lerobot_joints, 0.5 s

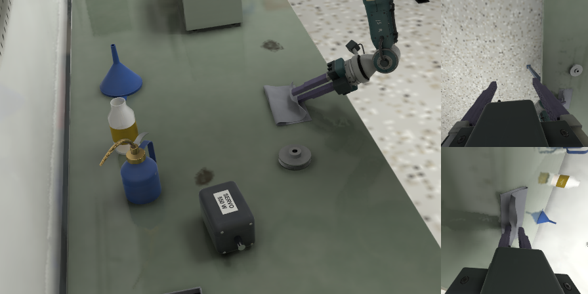R joints -15 -11 4 34 -70 -74 64, -46 -306 28, -33 -80 -51, -2 -53 85, 16. L joints 67 8 -85 108 69 -98 97, 241 -13 294, 0 0 -100, 0 -100 0, 80. Torso joints 792. Camera 1156 -660 897, -77 9 -63, 18 98 -7
{"right_j1.pos": -15.1, "right_j2.pos": -11.1, "right_j3.pos": 4.3, "right_j4.pos": 33.7, "right_j5.pos": -70.0, "right_j6.pos": -74.0, "right_j7.pos": 64.3, "right_grip.pos": 20, "left_j1.pos": 67.3, "left_j2.pos": 8.5, "left_j3.pos": -85.1, "left_j4.pos": 107.6, "left_j5.pos": 68.8, "left_j6.pos": -97.8, "left_j7.pos": 96.7, "left_grip.pos": 100, "t1.pos": 792.2}

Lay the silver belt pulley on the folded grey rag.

{"right_j1.pos": -14.8, "right_j2.pos": -8.8, "right_j3.pos": -3.5, "right_j4.pos": 33.1, "right_j5.pos": -62.5, "right_j6.pos": -76.1, "right_j7.pos": 65.6, "right_grip.pos": 25, "left_j1.pos": 67.2, "left_j2.pos": 8.5, "left_j3.pos": -85.1, "left_j4.pos": 107.6, "left_j5.pos": 68.7, "left_j6.pos": -97.8, "left_j7.pos": 96.7, "left_grip.pos": 100, "t1.pos": 792.6}
